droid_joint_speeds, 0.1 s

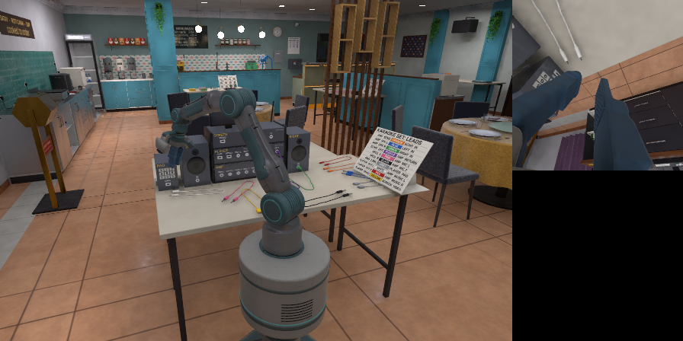R joints -35 27 84 11 55 -23, 537 407 1003, 12 28 -95, -80 59 7, 24. Torso joints 65. Base. Camera -931 313 1511, 91 -20 -36, -22 -98 -1

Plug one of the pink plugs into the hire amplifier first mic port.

[0.08, 0.34, -0.36, 0.07, 0.37, -0.62, 0.74, 0.000, 0.000, 0.000, 0.00]
